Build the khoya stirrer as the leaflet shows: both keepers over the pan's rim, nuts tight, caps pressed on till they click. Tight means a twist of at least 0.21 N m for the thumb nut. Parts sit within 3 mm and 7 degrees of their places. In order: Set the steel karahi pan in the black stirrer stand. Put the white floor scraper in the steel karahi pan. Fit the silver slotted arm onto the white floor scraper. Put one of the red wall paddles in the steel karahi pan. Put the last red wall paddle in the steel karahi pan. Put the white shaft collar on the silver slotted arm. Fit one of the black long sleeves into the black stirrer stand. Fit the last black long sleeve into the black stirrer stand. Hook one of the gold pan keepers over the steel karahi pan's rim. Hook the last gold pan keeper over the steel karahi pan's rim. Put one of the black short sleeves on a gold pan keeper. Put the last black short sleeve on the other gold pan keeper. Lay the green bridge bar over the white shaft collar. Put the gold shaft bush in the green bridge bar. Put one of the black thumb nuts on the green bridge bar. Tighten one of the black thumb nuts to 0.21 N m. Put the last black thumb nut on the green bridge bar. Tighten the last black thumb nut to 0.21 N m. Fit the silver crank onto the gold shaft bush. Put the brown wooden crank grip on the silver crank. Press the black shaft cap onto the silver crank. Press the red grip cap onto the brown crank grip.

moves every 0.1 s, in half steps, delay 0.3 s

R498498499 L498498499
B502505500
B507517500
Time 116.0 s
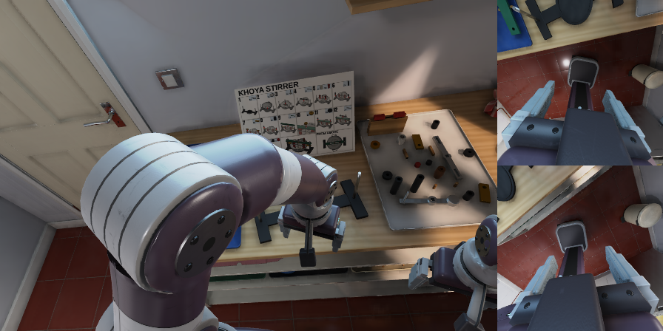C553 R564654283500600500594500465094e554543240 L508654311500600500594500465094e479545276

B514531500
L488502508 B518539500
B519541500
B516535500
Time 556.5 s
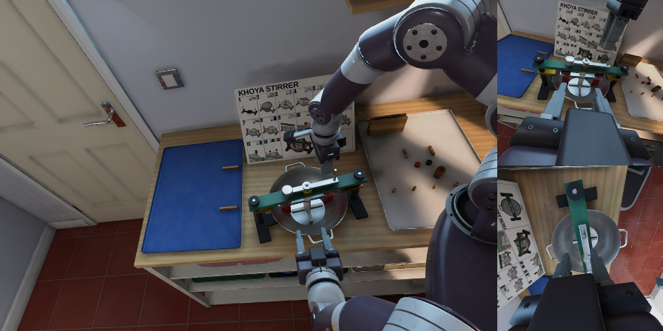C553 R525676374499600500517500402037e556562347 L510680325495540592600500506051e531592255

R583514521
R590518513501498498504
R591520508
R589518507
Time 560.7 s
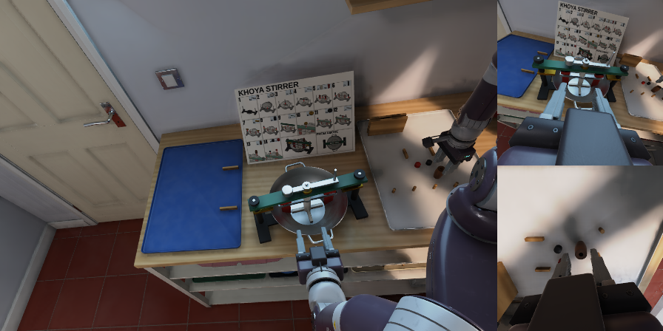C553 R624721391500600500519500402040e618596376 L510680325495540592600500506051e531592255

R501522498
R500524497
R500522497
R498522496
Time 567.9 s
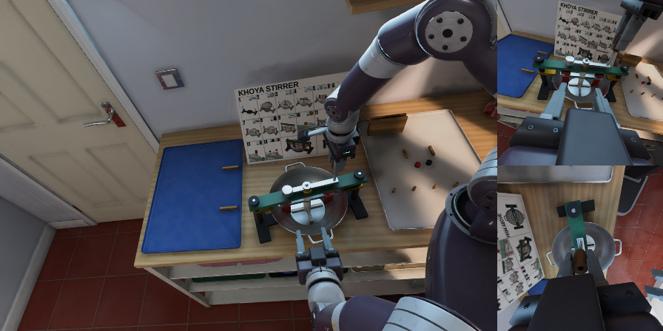C553 R533675371500600500519500402027e561559344 L510680325495540592600500506051e531592255

R502504497
hold
R501502498
hold
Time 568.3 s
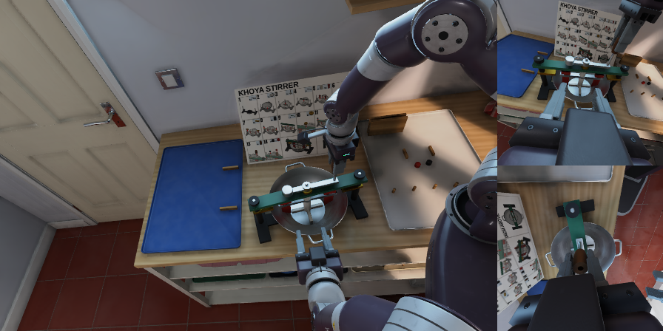C553 R533676370500600500519500402027e560560345 L510680325495540592600500506051e531592255

hold
hold
hold
hold
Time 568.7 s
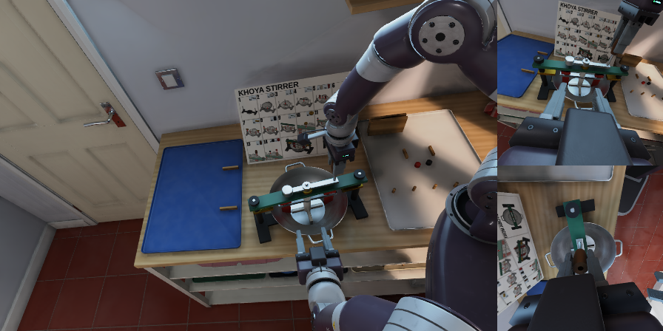C553 R532677371500600500519500402027e559560345 L510680325495540592600500506051e531592255

R504496495
hold
R502498497
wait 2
R502502497
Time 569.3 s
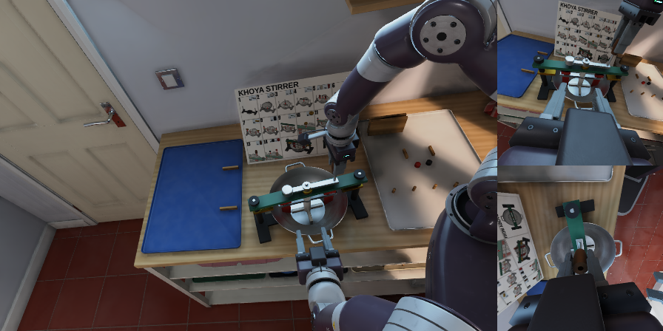C553 R533677370500600500519500402027e560560345 L510680325495540592600500506051e531592255

R502506497
R502514497
R502520497
R501522498
R503522500
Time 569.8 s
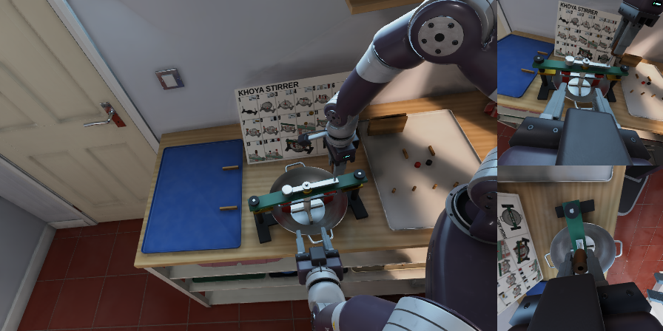C553 R533678370500600500519500402027e559561345 L510680325495540592600500506051e531592255

R503524500
R502526497
R501524496
R500520497
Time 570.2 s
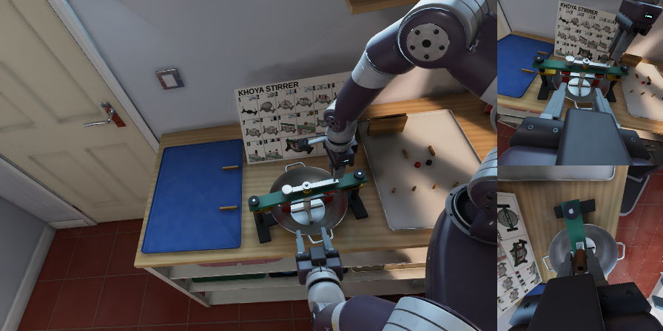C553 R533683370500600500519500402027e557564348 L510680325495540592600500506051e531592255

R500516497
R500510497
hold
R502500497
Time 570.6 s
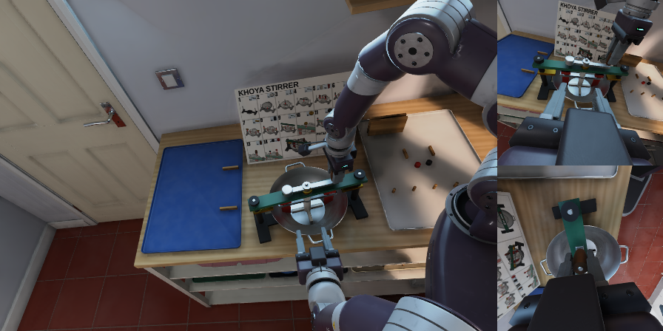C553 R533688370500600500519500402027e554568350 L510680325495540592600500506051e531592255

hold
hold
R501498498500500500514
R501498498500500500513
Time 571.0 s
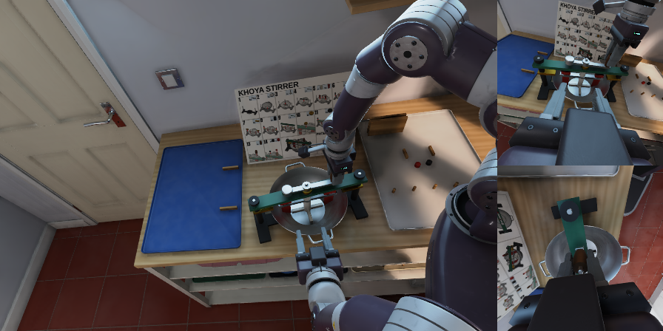C553 R533690370500600500519500402027e553569350 L510680325495540592600500506051e531592255

hold
hold
hold
hold
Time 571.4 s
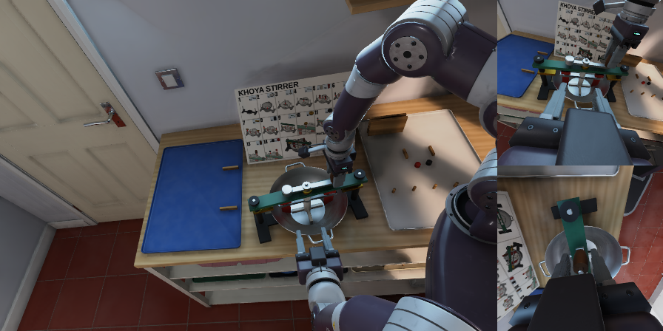C553 R533690370500600500519500402040e553569351 L510680325495540592600500506051e531592255

R502488497
R502474497
R504458498
R510448500
R523446506
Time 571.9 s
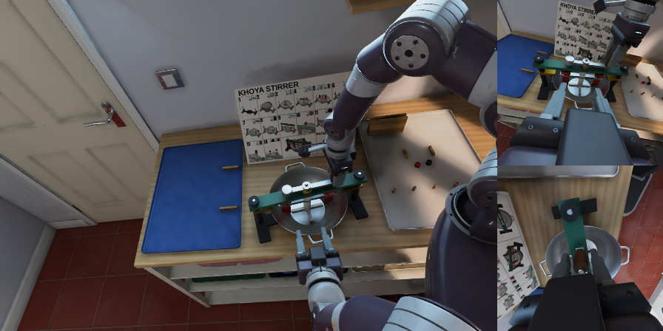C553 R533689370500600500519500402040e554569350 L510680325495540592600500506051e531592255

R540454514500500500503
R561470523
R578486527500500500493
R587500529
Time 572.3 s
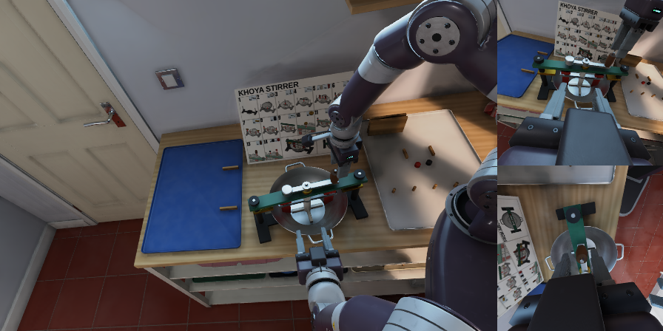C553 R536678371500600500519500402040e560562347 L510680325495540592600500506051e531592255

R590510528
R588518527
R587524526
R584532526
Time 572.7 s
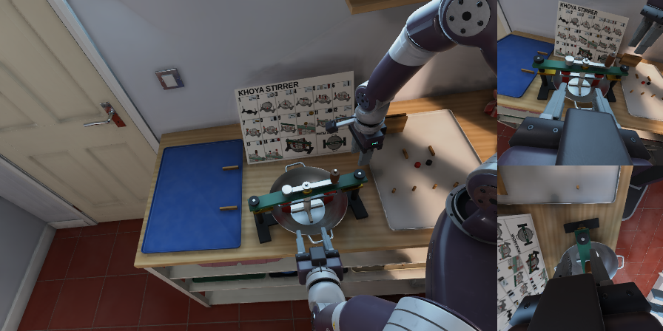C553 R552676378499600500519500402036e569558348 L510680325495540592600500506051e531592255

R581540526501500498497
R580542528
R577538528
R578538527
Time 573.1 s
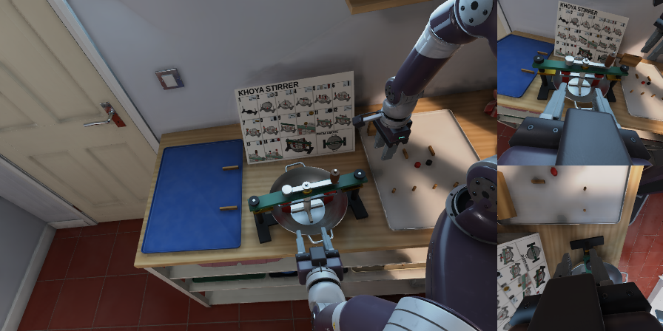C553 R570683384499600500519500402036e578561355 L510680325495540592600500506051e531592255

R578540527
R581542526
R580544525502500497503
R580544528
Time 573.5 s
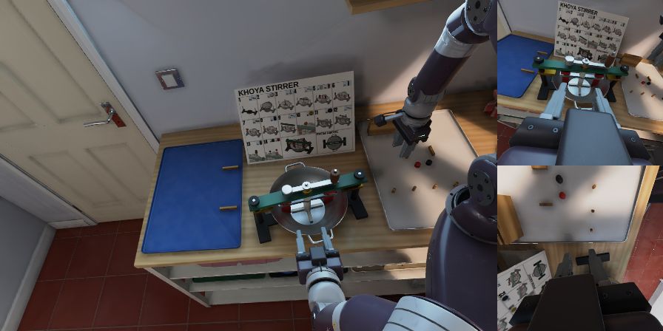C553 R587691390498600499519500402033e587568364 L510680325495540592600500506051e531592255

R577542528501500498494
R572544525
R563546520
R555550518
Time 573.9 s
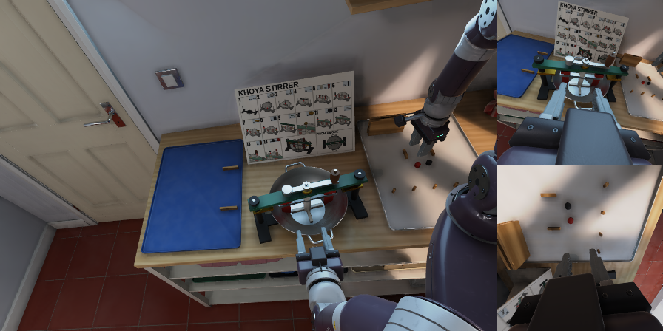C553 R603701397499600500519500402036e599577372 L510680325495540592600500506051e531592255

R546552516
R538552513
R534550509
R523544506
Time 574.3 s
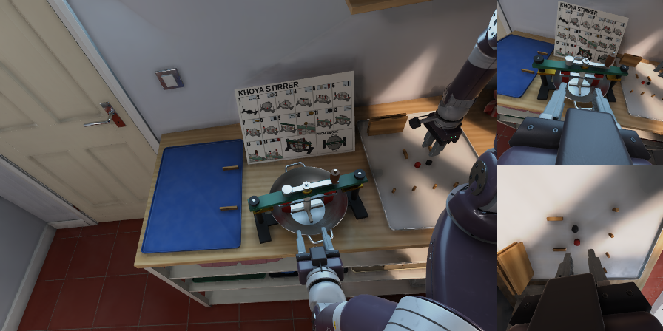C553 R616711402499600500519500402031e609587377 L510680325495540592600500506051e531592255

R513538503
R506532499
R501528498
R500522500
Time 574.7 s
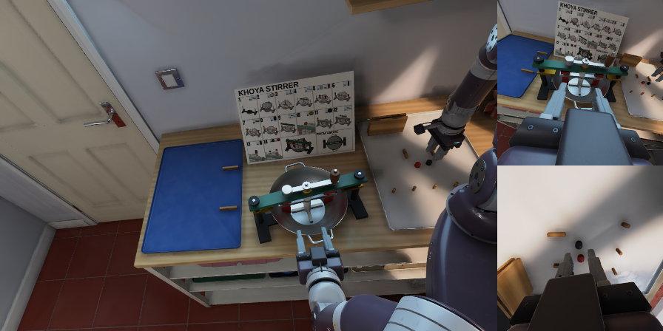C553 R622721404499600500519500402031e614598380 L510679325495540592600500506051e531592255

R500518500501500498500
R500512500
R500508497
hold
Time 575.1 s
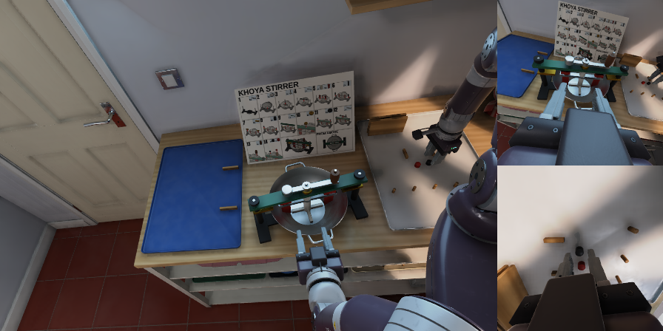C553 R622727404499600500519500402031e615604381 L510680325495540592600500506051e531592255

R500500497
hold
hold
hold
hold
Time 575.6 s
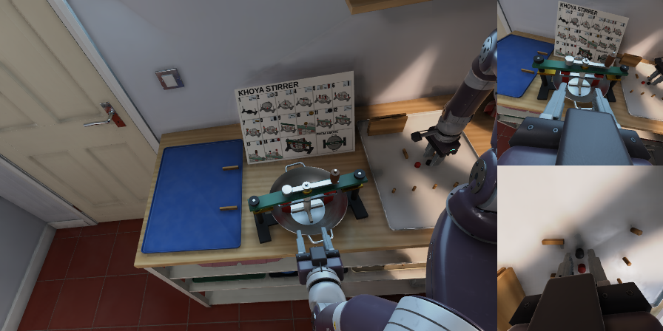C553 R622729404500600500519500402031e615606382 L510680325495540592600500506051e531592255

R498498499
R497498500
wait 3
R500500497
R500502497
R500504497
R500508497
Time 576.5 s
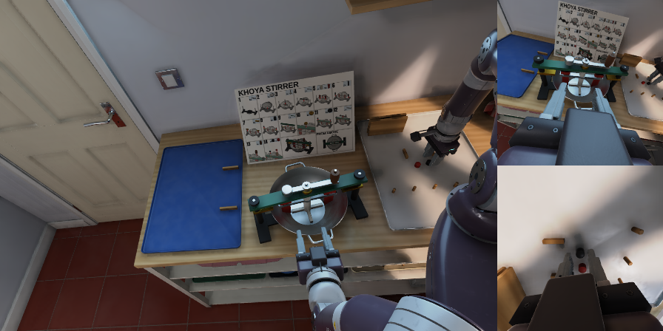C553 R622729404500600500519500402031e614606382 L510680325495540592600500506051e531592255

R500510497
R501512498
R500512500
R498510499
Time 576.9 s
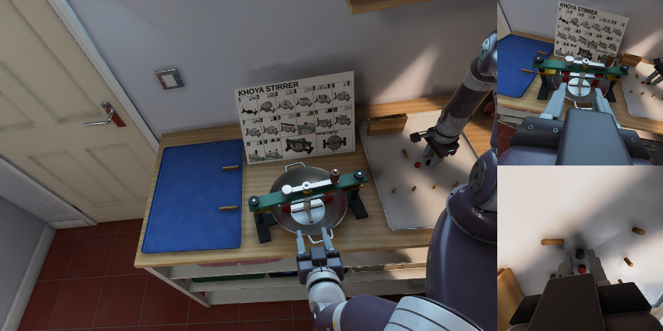C553 R622731404500600500519500402031e614607382 L510680325495540592600500506051e531592255

R498504499
R500502497
hold
hold
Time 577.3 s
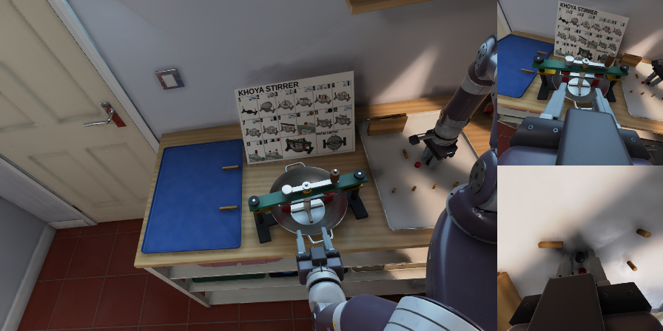C553 R622733404500600500519500402031e615610382 L510680325495540592600500506051e531592255

hold
R500498500500500500470
hold
hold
R500498497
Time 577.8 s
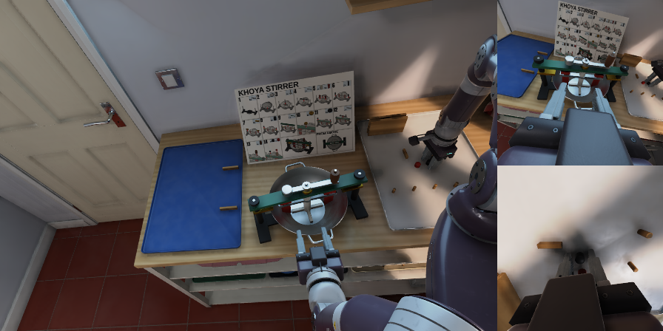C553 R622734404500600500519500402031e615610382 L510680325495540592600500506051e531592255

hold
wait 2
R500490497
R500478497
R498458499
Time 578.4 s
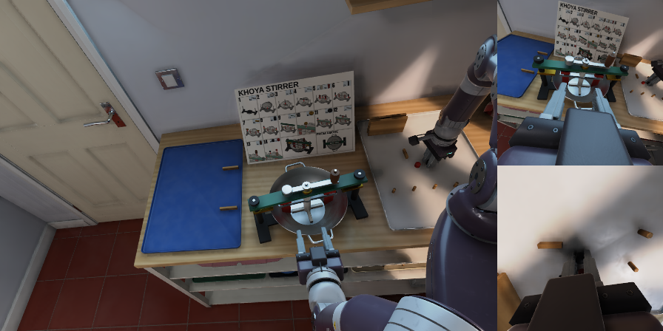C553 R622734404500600500519500402017e615611383 L510680325495540592600500506051e531592255

R496442499500498500500
R484432495500494500500
R472430490499490502500
R456434488497484500500
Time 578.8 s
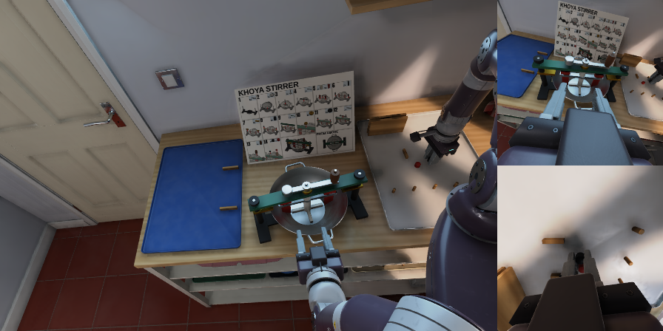C553 R622728404500600501519501402017e614606382 L510680325495540592600500506051e531592255

R440442488497478500500
R430446488500474500500
R428446488499474502500
R428446488499474502500
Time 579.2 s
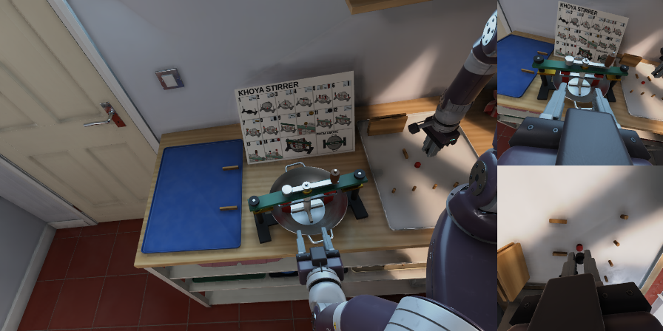C553 R614714403500600500529500404017e609592379 L510680325494540592600500506051e531592255

R426448487499472502500
R428450484499472502500
R430450485499472502500
R427454485499472502500
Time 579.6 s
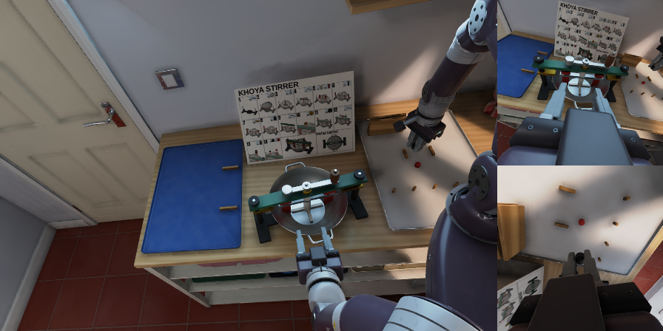C553 R599702401501600501547500412017e598581375 L510680325495540592600500506051e531592255

R426458484499472502500
R427464483499470502500
R425466481499470502500
R425470478499470502500
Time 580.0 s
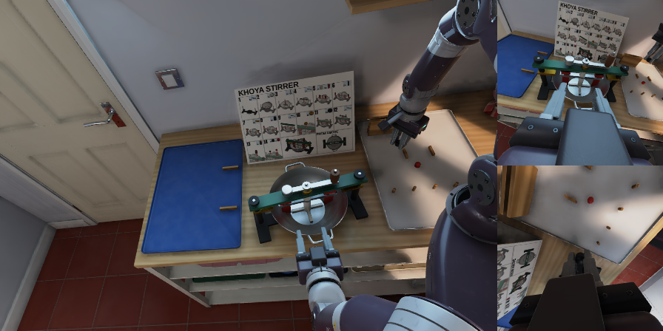C553 R584693398501600500564500423017e587572369 L510680325494540592600500506051e531592255

R422472476499468502500
R422474476499468502500
R422476479499468502500
R424478480499468502500
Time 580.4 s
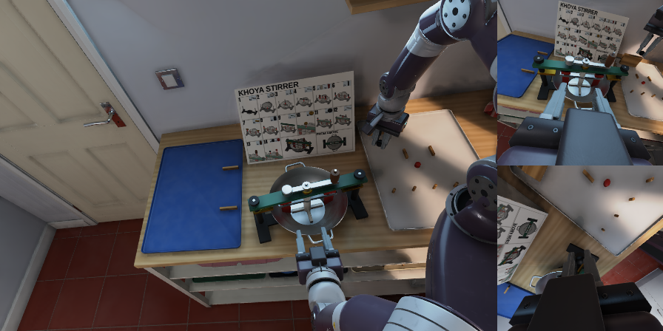C553 R568686394501600500579500439017e578567363 L510680325494540592600500506051e531592255

R427478480499468502500
R427476480500468503500
R425478478500468503500
R426480474499468502500
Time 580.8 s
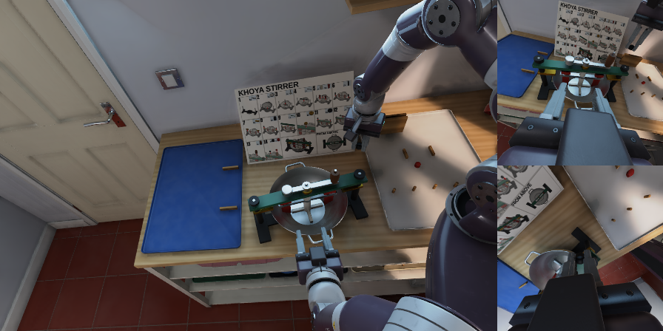C553 R551681390501600500591499459017e569564358 L510680325494540592600500506051e531592255

R427482470499468502500
R429488464499468502500
R433496459499468502500
R435502453500468500500
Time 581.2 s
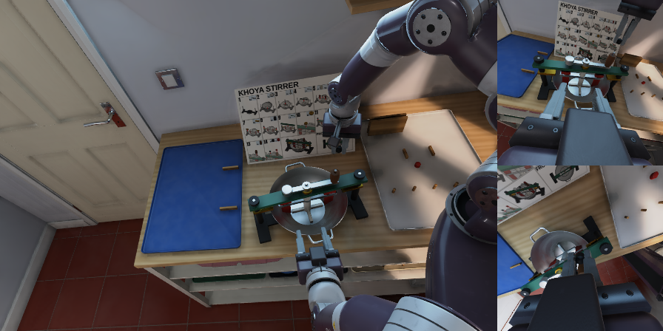C553 R535677385500600500598500482017e562563353 L510680325494540592600500506051e531592255

R437506450500470500500
R443510452499474502500
R452514457499478502500
R468520467499486502500
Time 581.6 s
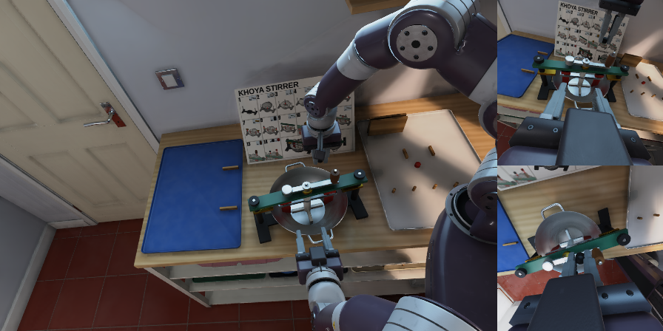C553 R521677377501600501600499505017e554564349 L510680325494540592600500506051e531592255

R482522475500492503500
R491522483
R499520489
R501516493
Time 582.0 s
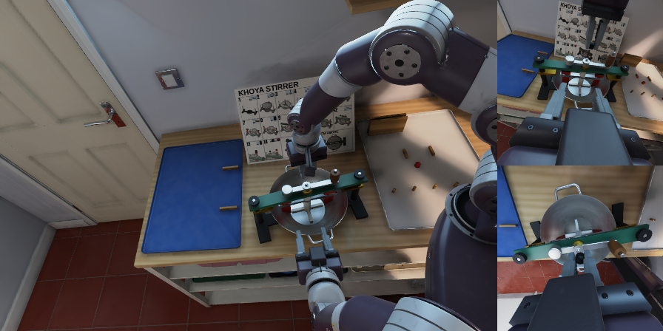C553 R512680369501600500598499518017e547567345 L510680325495540592600500506051e531592255

R501514496
R501512496
R500510497
R501506498
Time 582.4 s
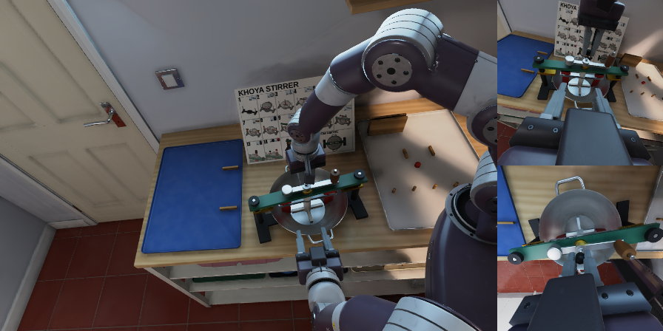C553 R511685367500600500598500519017e545570345 L510680325495540592600500506051e531592255

R504504498
hold
hold
hold
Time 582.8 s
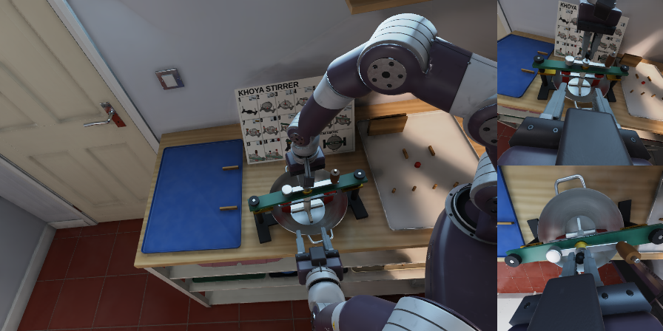C553 R511687367500600500598500519017e544572346 L510680325495540592600500506051e531592255

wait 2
R502500497
R502502497
R502504497
R501504498
R501504498
